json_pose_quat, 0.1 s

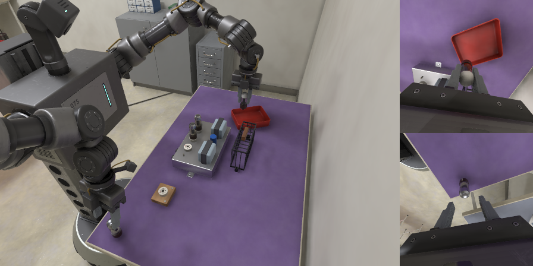R 363 -293 112, -4 -24 -97, 99 -16 0, 57. L 602 332 136, -1 0 -100, 100 -3 -1, 26. Camera 722 -500 700, -27 69 -67, 94 34 -3
{"right": {"position": [0.363, -0.293, 0.112], "rotation": [0.078, 0.758, 0.642, -0.092], "gripper": 0.057}, "left": {"position": [0.602, 0.332, 0.136], "rotation": [0.001, -0.717, -0.697, 0.004], "gripper": 0.026}}

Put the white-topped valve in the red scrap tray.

{"right": {"position": [0.363, -0.294, 0.112]}, "left": {"position": [0.624, 0.365, 0.116], "rotation": [0.000, -0.717, -0.697, 0.000], "gripper": 0.000}}
